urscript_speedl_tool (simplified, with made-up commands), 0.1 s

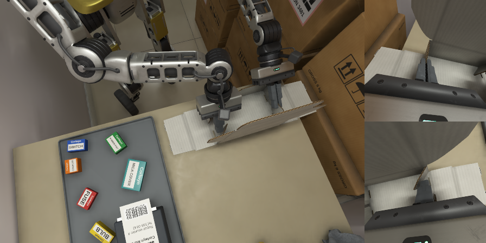R 113 598 151, 14 87 -48, -96 0 -29, 0. L 295 598 227, 25 50 -83, -96 0 -30, 2. Base. Camera 642, 1 96 27, 100 -1 0

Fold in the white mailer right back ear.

right: speedl(in_tool([0.078, -0.077, 0.042, 0.00, 0.00, 0.00]), a=5)
right: rq_move(255)
left: speedl(in_tool([0.000, 0.000, 0.000, 0.00, 0.00, 0.00]), a=5)
left: rq_move(255)
set_base([0.000, 0.000, 0.00])
